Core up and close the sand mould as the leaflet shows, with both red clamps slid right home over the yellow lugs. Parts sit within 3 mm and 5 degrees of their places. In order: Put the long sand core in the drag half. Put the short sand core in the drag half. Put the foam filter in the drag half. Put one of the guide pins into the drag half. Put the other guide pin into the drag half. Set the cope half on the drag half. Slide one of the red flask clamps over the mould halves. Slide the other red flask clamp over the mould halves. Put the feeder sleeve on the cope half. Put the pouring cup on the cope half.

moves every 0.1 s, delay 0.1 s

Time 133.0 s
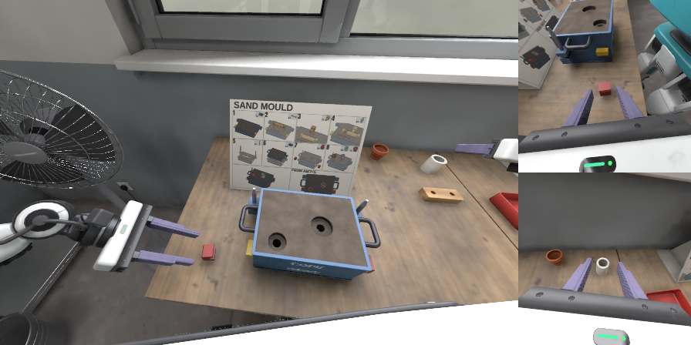C548 R664588352526559576595500468060e639523229 L462615287573568504505500400056e369558225 E494548

L507514500
L505509501
L503505500
hold
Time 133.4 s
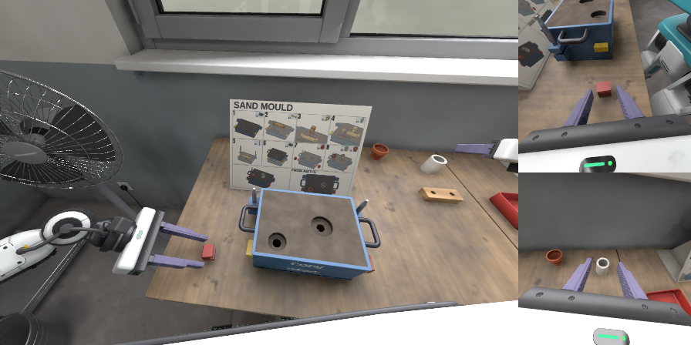C548 R664588352526559576595500468060e639523229 L466622287573568504505500400056e371563226 E494548

hold
L500500500500500500467
hold
hold
hold
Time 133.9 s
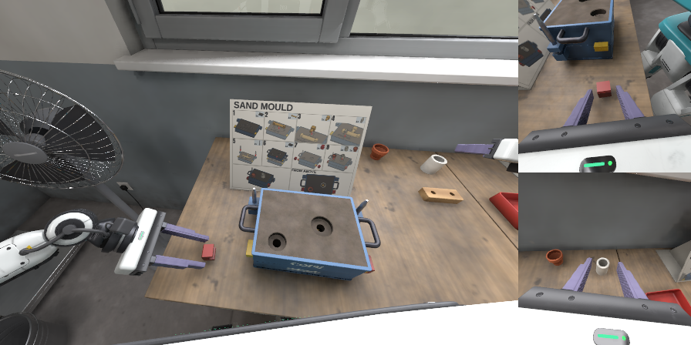C548 R664588352526559576595500468060e639523229 L466622287573568504505500400054e371563226 E494548

hold
hold
hold
hold
L500491500
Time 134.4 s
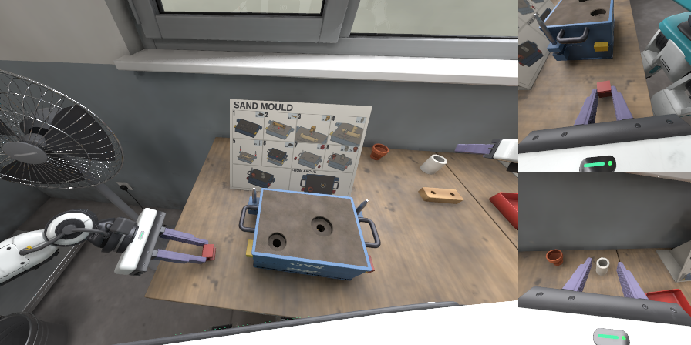C548 R664588352526559576595500468060e639523229 L466622287573568504505500400032e371563226 E494548

L501481500
L506471501500502500500
L514466502500505500500
L528478503500509500500e512517530
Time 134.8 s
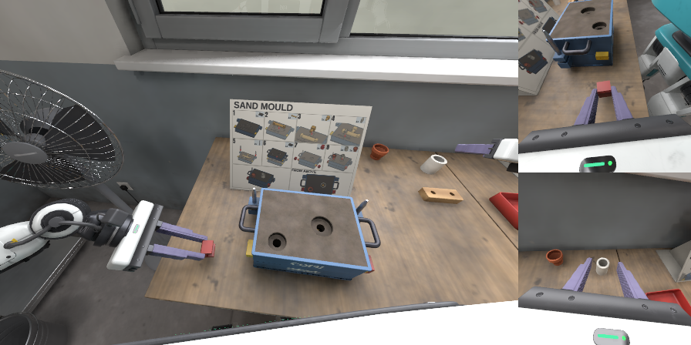C548 R664588352526559576595500468060e639523229 L468613287573568502503500400032e370561227 E494548

L540495502500512499500
L539505501500509499500
L530508500500505500500
L519507499
